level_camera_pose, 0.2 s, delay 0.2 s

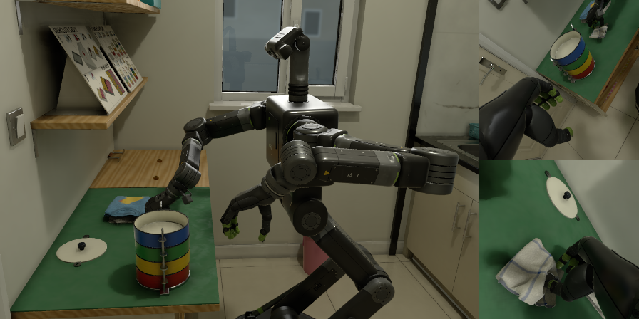R -269 681 1296, -6 98 20, -95 0 -30, 12, tips 15 27 124, 15 66 125, 6 44 75, -10 40 66, -22 39 60. L 34 455 850, -1 100 0, 92 1 -38, 50, tips 15 -15 125, 21 -79 126, 4 -80 125, -13 -79 122, -27 -82 109. Base. Camera 700, 1 31 95, 100 -3 0
R433670574494598520405500470012t500500500i500500500m500500500r500500500l500500500 L509614463499600500592501462050t500500500i500500500m500500500r500500500l500500500 B500500500

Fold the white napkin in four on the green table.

R433670574494598520405500470001t500508500i501492500r499500500l500500499 Ll500501500
